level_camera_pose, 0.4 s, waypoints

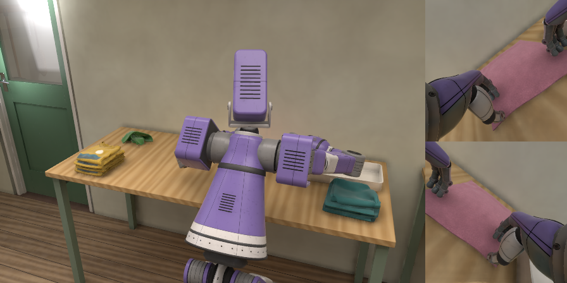R 374 851 1627, 2 100 3, 33 -3 94, 35, tips 15 22 124, 21 71 126, 4 72 126, -13 72 122. L 197 853 1704, 2 100 3, -43 4 -90, 34, tips 15 -22 124, 21 -71 125, 4 -72 125, -13 -72 122. Base. Camera 879, -1 39 92, 100 1 0
R594713657502600503533497594035t500500500i500500500m500500500r500500500 L549713676502600503457504410034t500500500i500500500m500500500r500500500 B500500500

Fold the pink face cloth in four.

R594715657501600503533497594035 L549715677502600503457504410034i500499500
